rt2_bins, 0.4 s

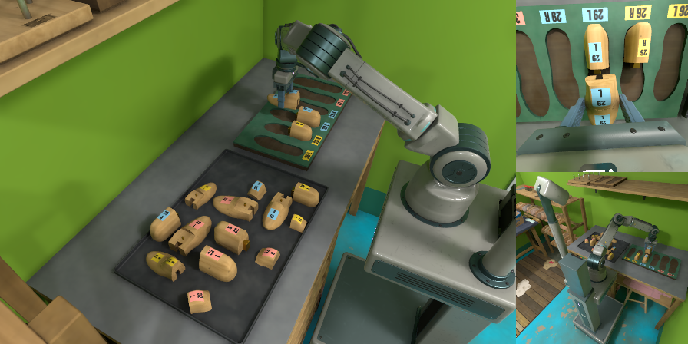R 591 -272 97, -1 0 -100, -4 100 0, 62. Base. Camera 202 727 802, 31 -63 -71, -90 -44 0

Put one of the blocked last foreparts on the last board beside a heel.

0 128 126 110 128 128 122 119 128 128 128
